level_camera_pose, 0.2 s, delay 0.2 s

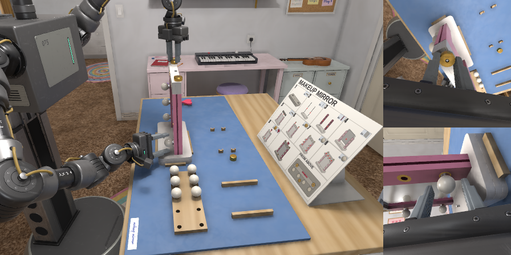R -93 503 799, 73 15 66, 4 97 -25, 50. L -68 251 1015, 0 100 -1, 83 0 -56, 25. Base. Camera 1386, 0 48 88, 100 0 0
R477626450573515566504597475050 L483563504500600499583500444025 B500500500

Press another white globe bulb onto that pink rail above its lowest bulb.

R469625446572519566498597475054 L483563504500600499583500444000
